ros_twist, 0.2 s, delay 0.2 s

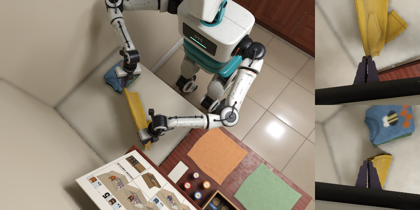R 523 -223 187, 39 -18 -90, -82 38 -43, 4. L 671 97 186, 39 -18 -90, -82 38 -43, 4. Base. Camera 677 375 1348, -16 -30 -94, -69 72 -11

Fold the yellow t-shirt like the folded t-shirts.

right_twist: {linear: {x: 0.041, y: -0.018, z: -0.040}, angular: {x: 0.00, y: 0.02, z: 0.00}}
right_gripper: {position: 0.001}
left_twist: {linear: {x: 0.040, y: -0.020, z: -0.046}, angular: {x: 0.02, y: 0.02, z: 0.00}}
left_gripper: {position: 0.000}
cmd_vel: {linear: {x: 0.000, y: 0.000}, angular: {z: 0.00}}
